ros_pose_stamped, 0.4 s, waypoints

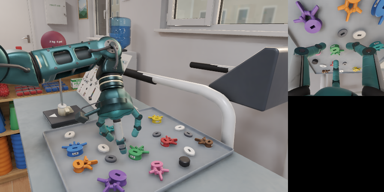R 513 -7 939, 22 4 -97, 45 88 14, 63, tips 0 -40 153, 34 20 152, -34 20 152. Base. Camera 272 -439 1231, 55 77 -31, 82 -57 4
pose: {position: {x: 0.5132, y: -0.0066, z: 0.9389}, orientation: {x: 0.237, y: 0.965, z: 0.049, w: 0.104}}
gripper: {position: 0.0625}
thumb: {thumb_x: 0.0000, thumb_y: -0.0397, thumb_z: 0.1526}
index: {index_x: 0.0343, index_y: 0.0198, index_z: 0.1523}
middle: {middle_x: -0.0342, middle_y: 0.0197, middle_z: 0.1524}
base: {forward: 0.0000, left: 0.0000, turn_left: 0.000}

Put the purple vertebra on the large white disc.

pose: {position: {x: 0.4671, y: -0.0696, z: 0.9240}, orientation: {x: 0.029, y: 1.000, z: -0.001, w: -0.002}}
gripper: {position: 0.0631}
index: {index_x: 0.0347, index_y: 0.0196, index_z: 0.1526}
middle: {middle_x: -0.0343, middle_y: 0.0204, middle_z: 0.1527}
